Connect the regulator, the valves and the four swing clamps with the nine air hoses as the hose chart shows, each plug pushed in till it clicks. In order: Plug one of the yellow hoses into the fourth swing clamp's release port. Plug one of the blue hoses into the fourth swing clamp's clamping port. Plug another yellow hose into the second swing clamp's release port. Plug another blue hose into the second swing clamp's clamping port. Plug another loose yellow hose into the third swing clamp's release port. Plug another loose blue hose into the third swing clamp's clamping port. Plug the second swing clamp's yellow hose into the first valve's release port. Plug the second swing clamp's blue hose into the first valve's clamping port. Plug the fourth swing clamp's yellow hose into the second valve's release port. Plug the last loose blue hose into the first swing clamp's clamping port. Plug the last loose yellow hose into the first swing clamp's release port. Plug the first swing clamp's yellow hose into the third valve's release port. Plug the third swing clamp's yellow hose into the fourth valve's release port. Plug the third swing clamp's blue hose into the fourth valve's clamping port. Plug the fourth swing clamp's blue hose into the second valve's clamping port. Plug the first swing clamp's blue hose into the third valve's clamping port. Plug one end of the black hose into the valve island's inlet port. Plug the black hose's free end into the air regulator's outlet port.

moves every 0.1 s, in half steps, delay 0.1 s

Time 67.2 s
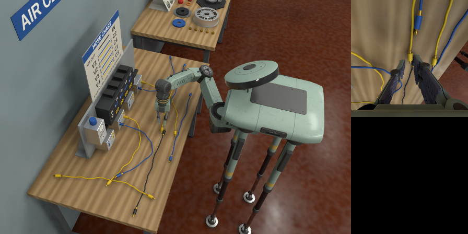C549 R492865549499598479600500495021e553835622

hold
hold
hold
R501512510500498500500
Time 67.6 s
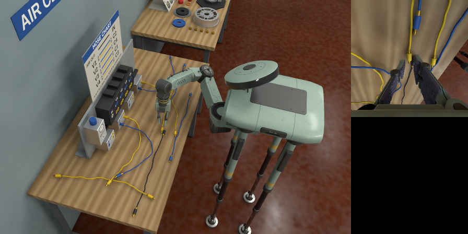C549 R492865549499598479600500495021e553835622

R500526521
R500532524500498500500
R501534523500496500500
R500536516
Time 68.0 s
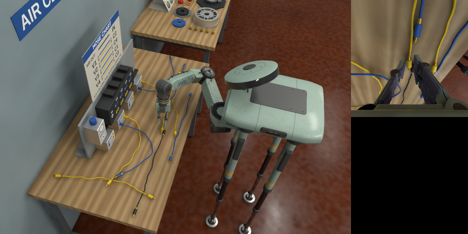C549 R492871553499598479600500497021e556839623

R499536508500498500500e510514502
R501528492e500506500
R501516477
R500508476
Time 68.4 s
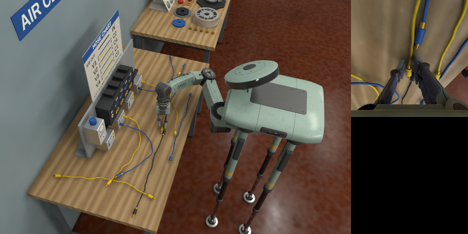C549 R492877553500598479600500498021e557843624

R500504482
R499502487
hold
hold
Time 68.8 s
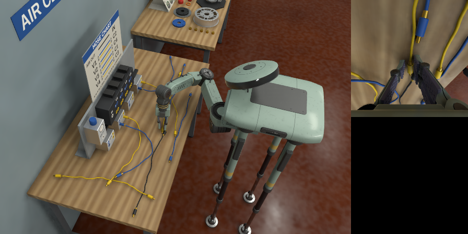C549 R492878550500598479600500498021e555843624

hold
hold
R502502499501500502479
hold
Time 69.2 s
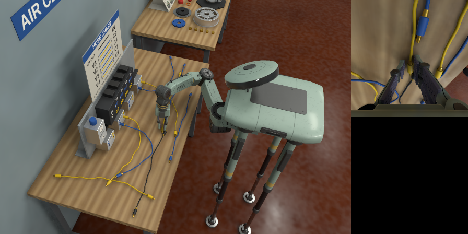C549 R492878550500598479600500498021e554843623

hold
R498502501
hold
hold
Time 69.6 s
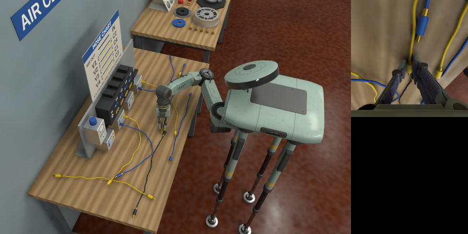C549 R492878550499598479600500499015e555843623

hold
R498502501502500499500
hold
R498502501500500500500
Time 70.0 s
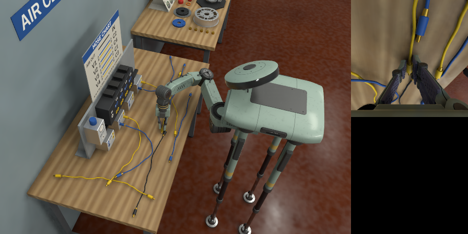C549 R492878550500598479600500499014e554842623

hold
R498498501
R497478505
R494456511500506500500
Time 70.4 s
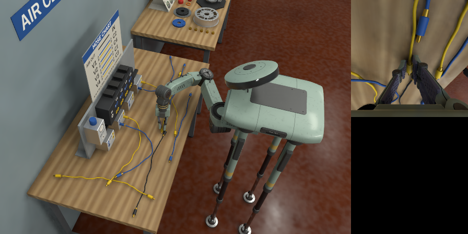C549 R492877550500598479600500499014e554843623

R490448516500518500500
R487452522500528500500e516460500
R484462525500534500500
R483470526500538500500
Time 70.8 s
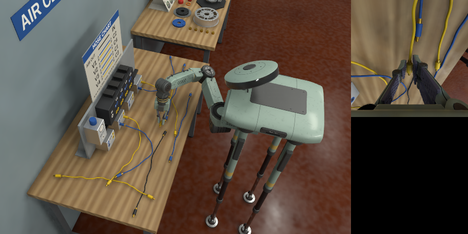C549 R490867554497598480599500483014e556836623

R481480530500538500500
R480486531500536500500
R478490533500538500500
R477492534501538502500e518480500
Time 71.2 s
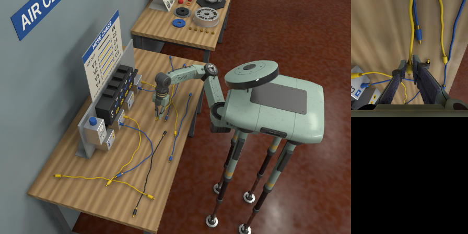C549 R486862560491598481590500457014e559832623

R478494535501538502500e520476498
R479496534500536500500
R477498534500538500500
R476498537500538500500
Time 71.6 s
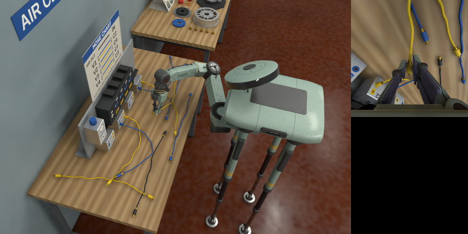C549 R481861568486598484575500433014e563828623

R478496535501538502500
R478496535501538502500e509478495
R478496535500538500500e506476495
R478496535500538500500e503480495
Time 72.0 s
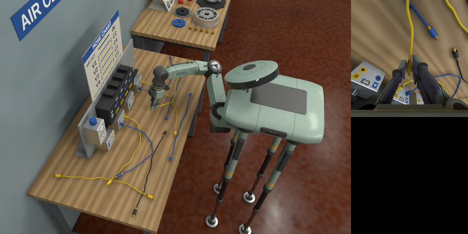C549 R476861576482598489552500415014e564825622

R477496534501536502500e500482494
R477498534501536502500e500482494
R479498534500538500500
R479500534500538500500
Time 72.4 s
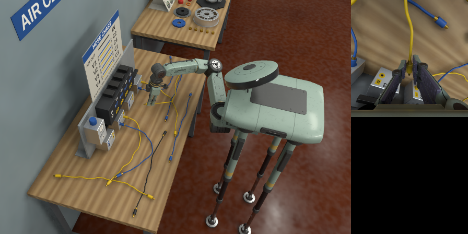C549 R471860583480598494527500404014e565820621

R479504534501538502500
R478510533501538502500
R476518527500538500500
R475524520500536500500e481488493
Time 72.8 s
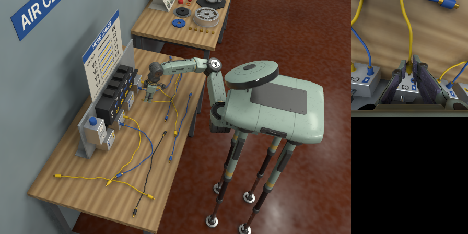C549 R467861590479598500499500400014e564818621

R469530519502532499500e478490493
R466530519501526502500e473500494
R472526517e477510499
R479518513500504500500e487508501
